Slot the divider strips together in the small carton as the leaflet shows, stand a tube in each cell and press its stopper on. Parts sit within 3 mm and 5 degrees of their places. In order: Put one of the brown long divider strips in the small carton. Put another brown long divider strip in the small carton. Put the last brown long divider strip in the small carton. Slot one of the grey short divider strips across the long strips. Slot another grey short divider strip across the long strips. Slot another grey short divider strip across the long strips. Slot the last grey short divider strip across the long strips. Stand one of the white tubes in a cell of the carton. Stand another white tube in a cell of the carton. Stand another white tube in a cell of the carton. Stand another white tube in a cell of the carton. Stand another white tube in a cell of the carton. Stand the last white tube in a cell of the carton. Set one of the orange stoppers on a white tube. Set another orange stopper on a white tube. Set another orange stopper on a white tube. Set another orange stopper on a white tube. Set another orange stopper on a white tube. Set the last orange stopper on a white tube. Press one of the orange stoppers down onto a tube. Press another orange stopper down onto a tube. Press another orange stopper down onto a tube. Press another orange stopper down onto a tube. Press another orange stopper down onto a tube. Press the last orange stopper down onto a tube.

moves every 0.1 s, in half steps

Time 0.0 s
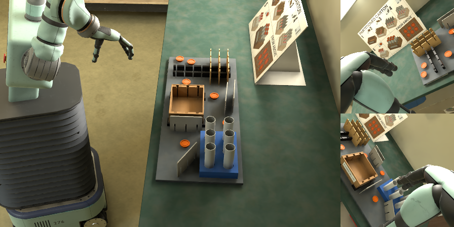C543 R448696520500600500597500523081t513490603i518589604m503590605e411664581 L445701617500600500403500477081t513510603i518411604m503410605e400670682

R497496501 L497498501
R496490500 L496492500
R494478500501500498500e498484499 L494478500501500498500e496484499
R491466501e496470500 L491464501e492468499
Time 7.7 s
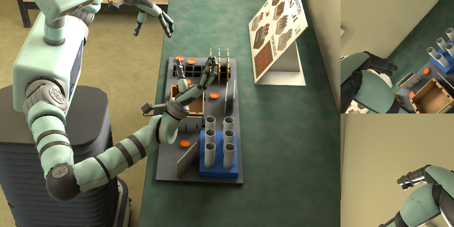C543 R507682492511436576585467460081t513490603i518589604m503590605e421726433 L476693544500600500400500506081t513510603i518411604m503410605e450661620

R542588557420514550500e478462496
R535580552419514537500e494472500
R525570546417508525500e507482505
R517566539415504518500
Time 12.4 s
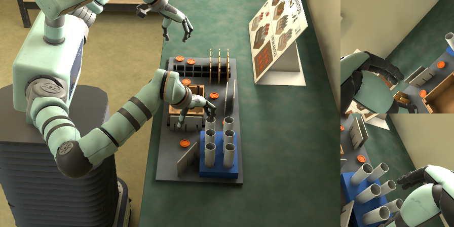C543 R506733493500600500589500546081t513490603i518589604m503590605e431712439 L495710563501600500400501506038t513487605i520438605m505435605e461674639

L562556567501500496500t500490500i500510500m500512500e526562555
L562554567t500490500i500506500m500505500e522564554
L562554567t500496500i500503500m500506500
L560556566499498497500t500496500
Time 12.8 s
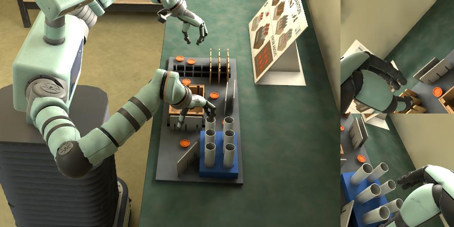C543 R506733493500600500589500546081t513490603i518589604m503590605e430712439 L508721576503600500400503506019t513477605i520447606m505445605e465687651

L561556565t500498499i500502499m500502499
L561554565t500493498i500504499m500503499
L560556566500500496500t500498500i501500500m500501500
L561558565i500499500
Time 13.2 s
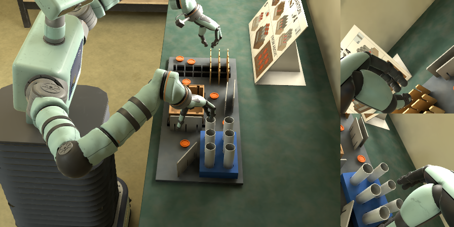C543 R506733493500600500589500546081t513490603i518589604m503590605e430712439 L524736592504600500400504505010t513472604i520450605m505449605e465699661

L559558564
L557558563500498496500m500499500
L555562558
L547564551
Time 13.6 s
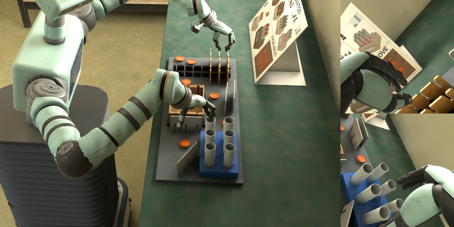C543 R506733493500600500589500546081t513490603i518589604m503590605e430712439 L537750605506600500400506504012t513473605i520449605m505448605e465710666

L528552532
L512536513
L501518503501500498500
hold
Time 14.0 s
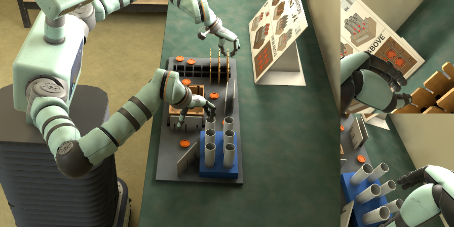C543 R506733493500600500589500546081t513490603i518589604m503590605e430712439 L542759610506600500400506505013t513473605i520449605m505448605e465715667

hold
hold
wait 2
L497494501
hold
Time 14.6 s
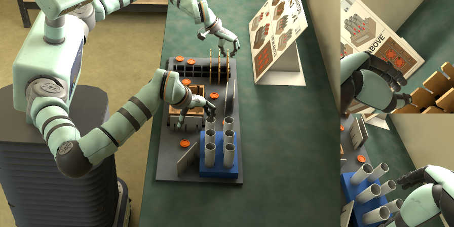C543 R506733493500600500589500546081t513490603i518589604m503590605e430712439 L542759610507600500400507504013t513473605i520449605m505448605e465715667

hold
hold
L498504499
L499514497500502500500
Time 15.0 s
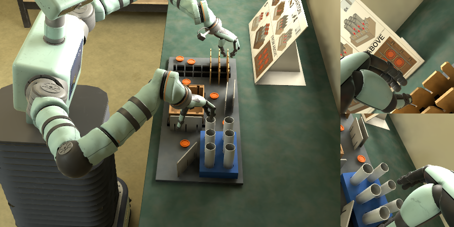C543 R506733493500600500589500546081t513490603i518589604m503590605e430712439 L542760610507600500400507505013t513473605i520449605m505448605e465715667

L501524498
L501528498
L498524499
L497518501
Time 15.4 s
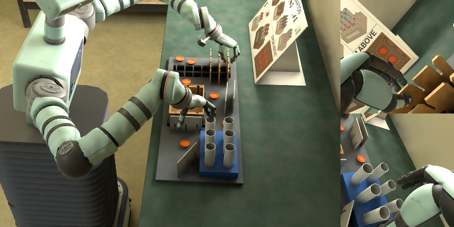C543 R506733493500600500589500546081t513490603i518589604m503590605e430712439 L542766609507600500400507505013t513473605i520449605m505448605e466718667

L497508501
L497500501
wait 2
Lt500497500i500501501m500503500
Lt500495500i500503500m500505500
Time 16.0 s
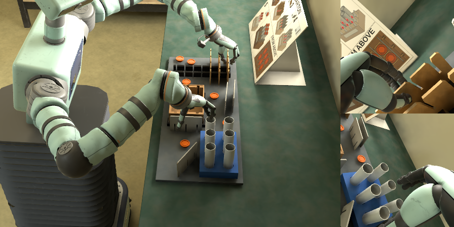C543 R506733493500600500589500546081t513490603i518589604m503590605e430712439 L542767609507600500400507505011t513472605i520449605m505449605e466719667

Lt500495500i500504500m500505500
Lt500495500i500505500m500505500
Lt500495500i500505500m500505500
Lt500495500i500505500m500505500
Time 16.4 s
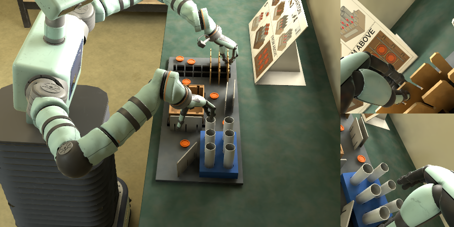C543 R506733493500600500589500546081t513490603i518589604m503590605e430712439 L542767609507600500400507505001t513467605i520454606m505454606e466719667

Lt500498499i500501499m500501499
Lt501493497i499502499m500502498
L497496501t501490496i499503498m500504497
L497482501t501491497
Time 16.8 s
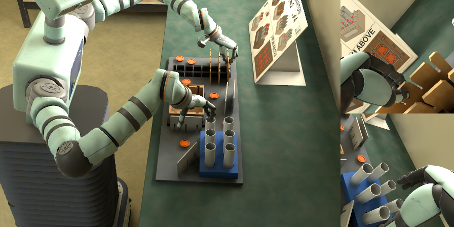C543 R506733493500600500589500546081t513490603i518589604m503590605e430712439 L542767609507600500400507505000t513466604i520454605m506455605e466719667

L497468501
L497456501i499504499
L494444498
L486434482
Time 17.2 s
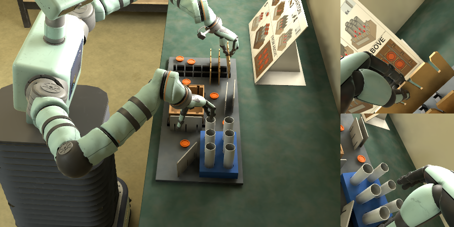C543 R506733493500600500589500546081t513490603i518589604m503590605e430712439 L541756609507600500400507505000t513466604i520454605m506455605e465715667

L475430460503502499500
L463442440e515462467
L454458426504500500500
L449470418504500500500
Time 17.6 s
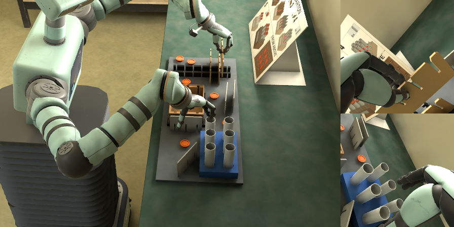C543 R506733493500600500589500546081t513490603i518589604m503590605e431712439 L533745594508600502400508506000t513466604i520454605m506455605e467707661

L446478414504500500500
L446486414
L447488415502500501500
L446492414504500501500
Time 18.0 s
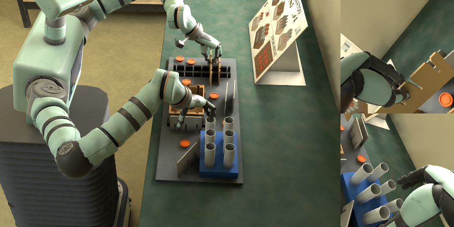C543 R506733493500600500589500546081t513490603i518589604m503590605e431712439 L521743575508600505400507506000t513466604i520454605m506455605e472701649

R497496501 L446496414504500500500
L449504418504500500500
L453512428
L470522456
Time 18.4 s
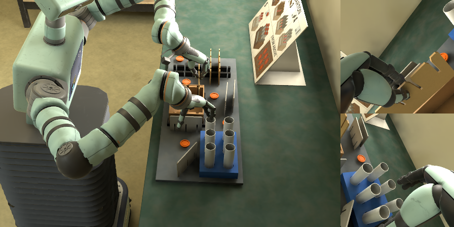C543 R506733492500600500589500546081t513490603i518589604m503590605e431712439 L511745558508599508400507506000t513466604i520454605m506455605e475696632

L489524485500502500500
L497516501
hold
hold
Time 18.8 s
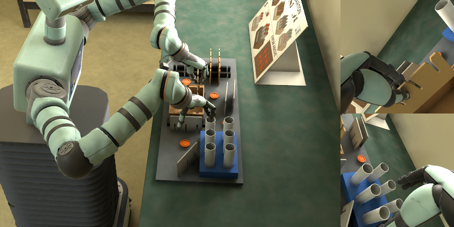C543 R506733493500600500589500546081t513490603i518589604m503590605e431712439 L511749557508599508401507507000t513466604i520454605m506455605e476698630

hold
L498502499498500499500
L500510500496502500500
L499512502
